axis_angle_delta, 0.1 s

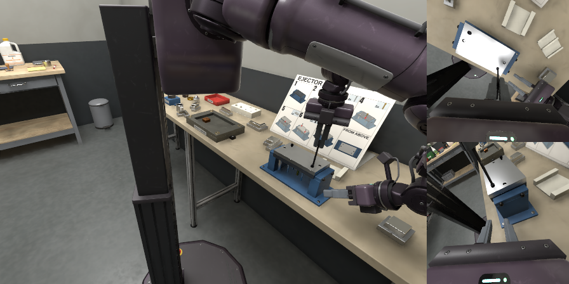R 407 -166 68, -40 72 -57, 92 28 -28, 26. L 385 -84 191, 0 0 -100, 78 -63 0, 5. Base. Camera -7 -592 510, 13 86 -49, 99 -15 1

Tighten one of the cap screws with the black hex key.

right position: 0.0 0.0 0.0
left position: 0.0 0.1 -0.2; gripper: 0.4
base: 0.0 0.0 0.0
